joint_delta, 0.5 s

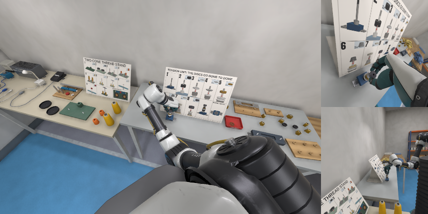R joints 19 2 90 -38 -112 87, 425 -346 93, 0 0 -100, -20 -98 0, 16, tips 15 31 124, 24 62 125, 5 62 125, -10 43 56, -22 42 51. Torso joints 440. Base. Head -32 50. Camera 58 -44 688, 54 -34 -77, -53 -85 0

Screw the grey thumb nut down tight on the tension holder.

R501500499500499499527t501486499i500514500m500514500r500498503l500498504 B500500500
